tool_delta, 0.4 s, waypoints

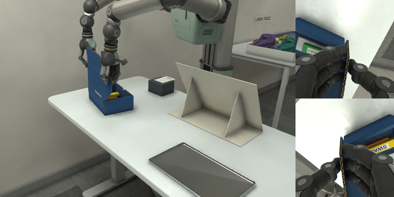R -324 417 1481, -1 99 -11, 99 2 10, 0, tips 0 -10 145, 23 4 146, 0 5 147, -23 5 147. L -177 417 1209, -10 99 6, -63 -2 -78, 0, tips 0 9 145, 23 -4 146, 0 -6 146, -23 -7 146. Base. Camera 1361, 1 38 92, 100 -2 0

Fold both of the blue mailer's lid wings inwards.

R501510500503501526500t500522488i500489495m500487493r500486494 L500490500497501474500t500478488i500512494m500511495r500515493 B499500500
